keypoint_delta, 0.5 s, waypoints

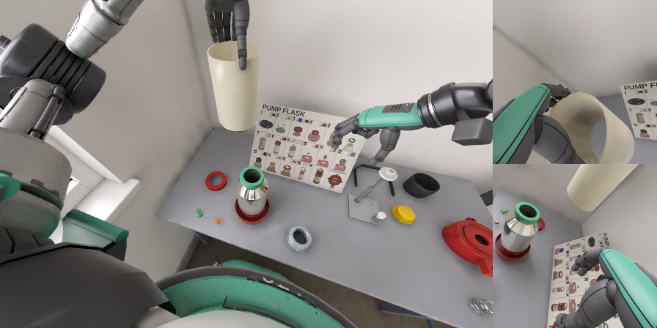R 256 300 269, 0 100 2, -73 -1 68, 70, tips 15 4 125, 23 90 126, 6 89 125, -10 40 66, -21 39 59. L -25 143 437, 0 100 1, 21 1 -98, 96, tips 15 21 119, 21 -110 121, 4 -112 123, -12 -108 121, -28 -103 103. Base. Head 19 48. Camera 1345, -2 79 62, 100 2 0

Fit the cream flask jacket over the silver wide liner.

R499501501497499502505500497t500500500i501500500m500500500r500500500l500500500 L530500372500498496500502496t497478505i499519505m500513502r502508502l500499499 B500500500
